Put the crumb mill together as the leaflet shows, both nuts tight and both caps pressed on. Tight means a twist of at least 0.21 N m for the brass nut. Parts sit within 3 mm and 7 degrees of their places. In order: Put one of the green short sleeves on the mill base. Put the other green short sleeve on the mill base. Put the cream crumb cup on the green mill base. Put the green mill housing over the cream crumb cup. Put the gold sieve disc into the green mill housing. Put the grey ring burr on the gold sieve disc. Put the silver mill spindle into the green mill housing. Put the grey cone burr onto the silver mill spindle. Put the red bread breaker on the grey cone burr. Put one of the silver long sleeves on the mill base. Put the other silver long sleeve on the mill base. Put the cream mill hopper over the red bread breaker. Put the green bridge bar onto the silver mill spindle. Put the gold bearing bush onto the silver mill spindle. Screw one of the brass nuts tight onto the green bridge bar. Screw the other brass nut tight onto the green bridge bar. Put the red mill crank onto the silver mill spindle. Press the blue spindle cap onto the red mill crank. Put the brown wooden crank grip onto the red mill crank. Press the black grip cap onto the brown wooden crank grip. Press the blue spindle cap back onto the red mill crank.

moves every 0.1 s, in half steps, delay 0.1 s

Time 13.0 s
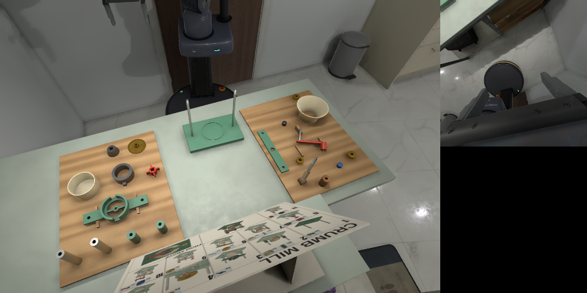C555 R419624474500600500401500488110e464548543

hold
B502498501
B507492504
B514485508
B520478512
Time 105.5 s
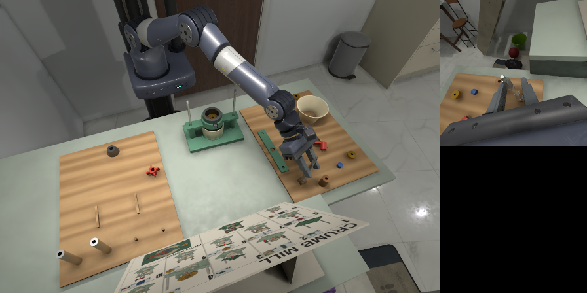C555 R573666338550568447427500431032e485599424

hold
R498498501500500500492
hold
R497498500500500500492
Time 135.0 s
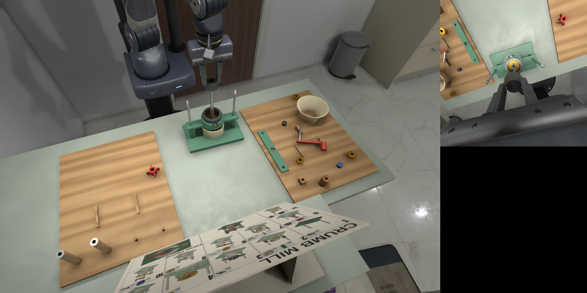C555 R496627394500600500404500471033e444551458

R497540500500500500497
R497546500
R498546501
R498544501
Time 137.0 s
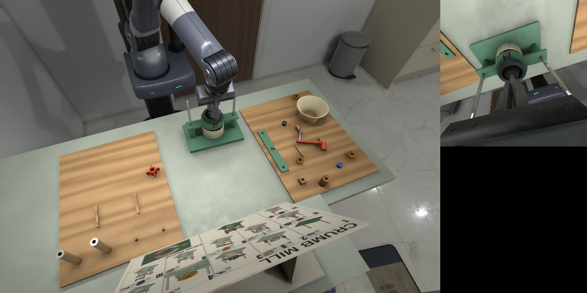C555 R496652393489593536404500471011e457565435

R497538503
R498528501
R497522503
hold
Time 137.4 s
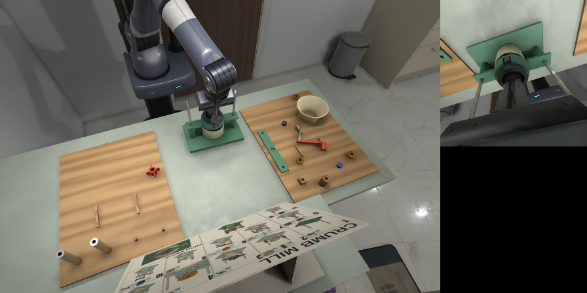C555 R496658393489592537404500471011e458567434

hold
R497506503500500500529
R496502501
R496498501
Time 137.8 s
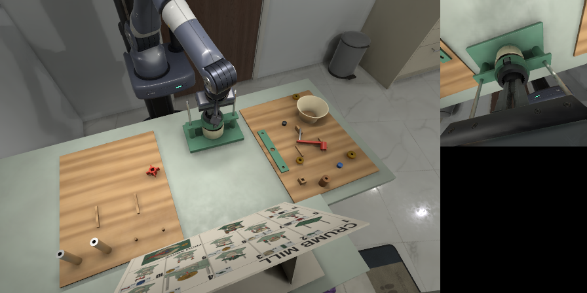C555 R495658393489592537404500471020e458567434

R498496501
R500492503
R498492501
hold
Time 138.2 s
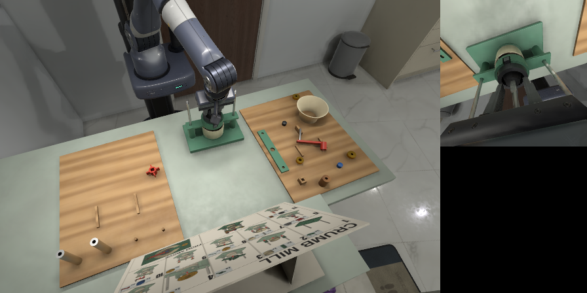C555 R495657394489592537404500471040e458566434

hold
hold
R498494501
R498488501500500500503
R498472501
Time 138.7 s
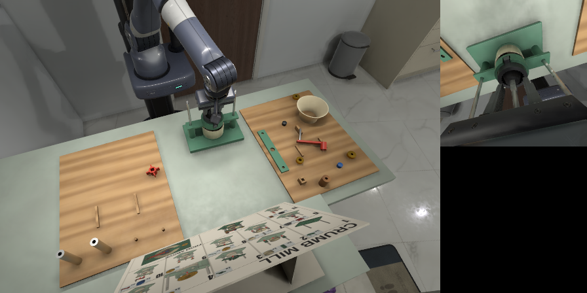C555 R495656393489592537404500471040e458566434

R497458500500500500505
R497446500
R497440500500500500505
R502430499
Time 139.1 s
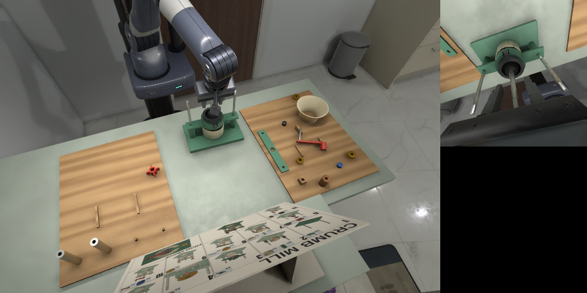C555 R495645393489592536404500471050e456563437

R502426496500500500505
R494430490
R484440482
R467468468500498500500
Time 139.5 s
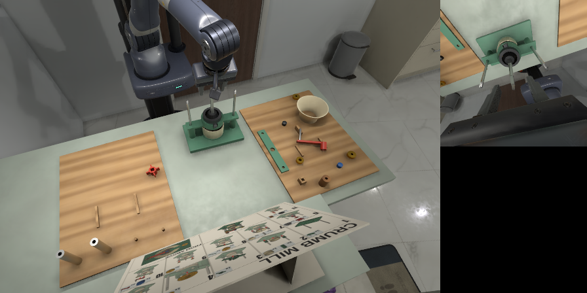C555 R495631391489593536404500471055e454562439

R449496454500496500503
R439510445500494500500
R435514443500494500500
R433514441500494500500
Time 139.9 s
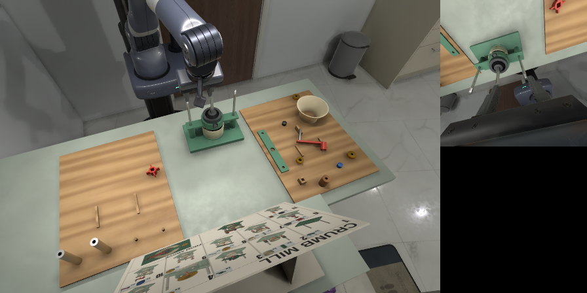C555 R482630379488592536405500467058e450565432

R433516441500492500503
R436520444500492500500
R440528452500494500500
R448542461498494501500
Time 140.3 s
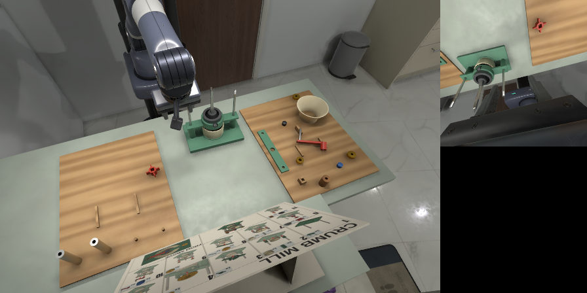C555 R470634368486592536407501463061e448568426

R454554468498494501500
R455566470
R455568470500496500500
R455570470
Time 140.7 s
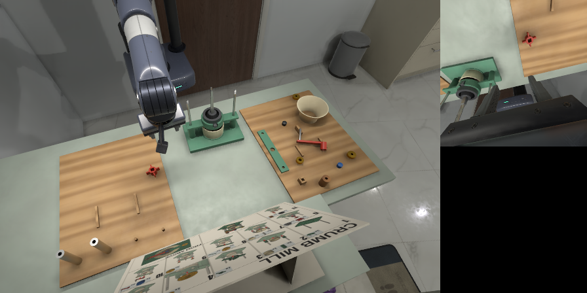C555 R460647360485592536408500460061e445573419

R457570471497496500500
R456572474497494500500
R458574476498494501500
R463568479500496500500
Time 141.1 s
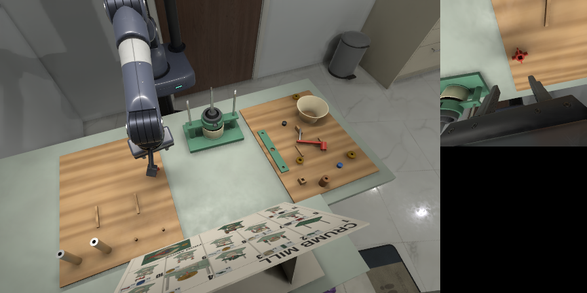C555 R449666353483592535410500456061e441582410

R471560482
R482550489498498501500
R493538495498498501500
R497532500
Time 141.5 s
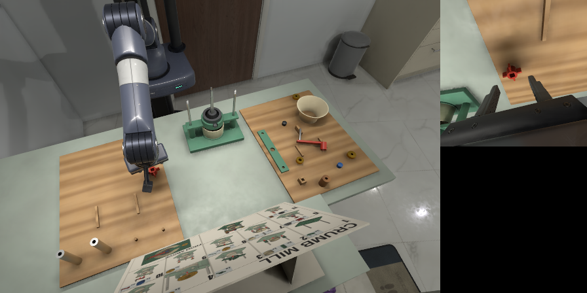C555 R445677350482592534411500454061e440589405

R497532503
R498530501
R501528502
R501518502
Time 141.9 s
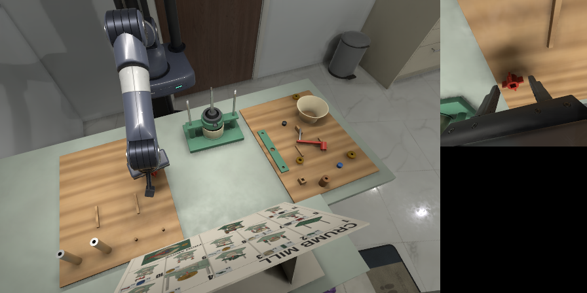C555 R445684350482592534411500454061e440591404

R500508503
hold
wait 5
R501498502
hold
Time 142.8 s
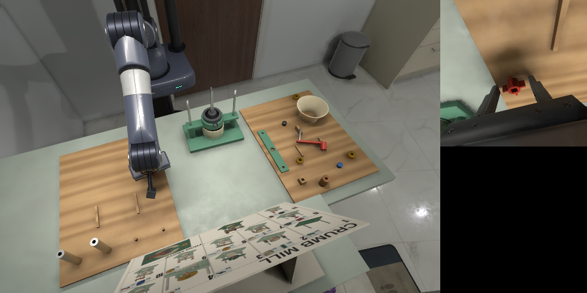C555 R445686350482592534411500454061e441592403

hold
hold
R498498501500500500496
hold
R498500501500500500496
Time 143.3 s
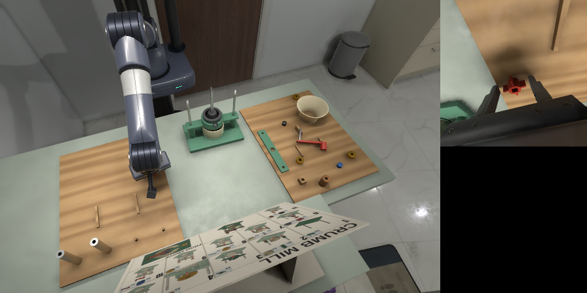C555 R446685350482592534411500454060e441592403

R498500501500500500496
R498498501500500500496
R498498501499500498496
R498498501499500498496
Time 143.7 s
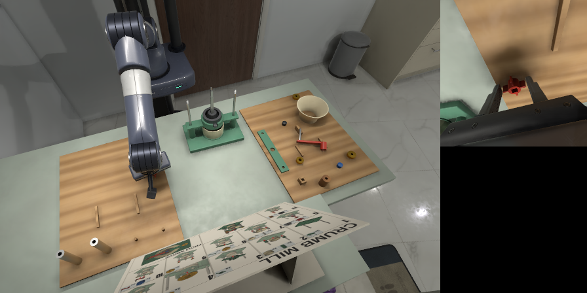C555 R446686350482592534411500454052e441592403

R500498503500500500496
R500498503500500500496
R498498501500500500496
hold
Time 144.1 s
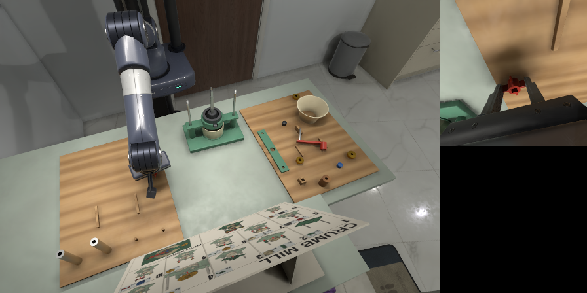C555 R446685350483592534411500454046e441592403

hold
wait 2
R501496502
R501490502
R501474502
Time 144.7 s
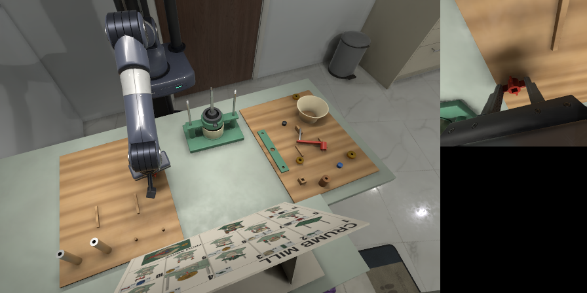C555 R446685350483592534411500454045e441592403

R500458503
R500448503
R501444504
R508440509
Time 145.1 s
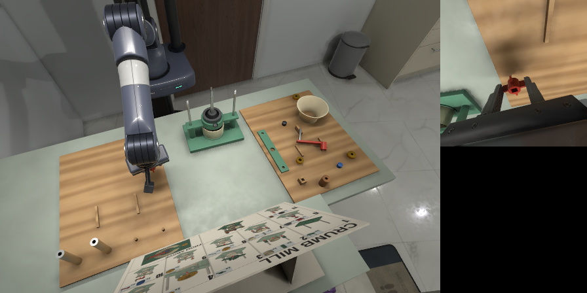C555 R446676350483592534411500454045e440588406

R517434517497502500500
R527430525496504498500
R533426529495504497500
R536426532495504497500
